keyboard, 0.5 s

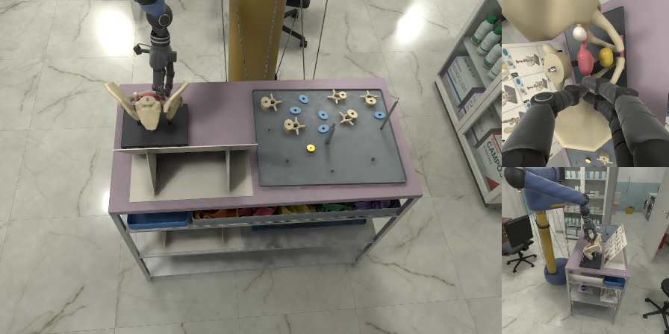R -231 1097 930, -5 96 -29, 17 29 94, 0, tips 0 -8 176, 15 4 176, -15 6 178. Base. Camera 2159, 5 86 51, 100 -6 0

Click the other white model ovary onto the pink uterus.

> z23 thumb 0 -11 1 index 0 12 1 middle 0 10 0
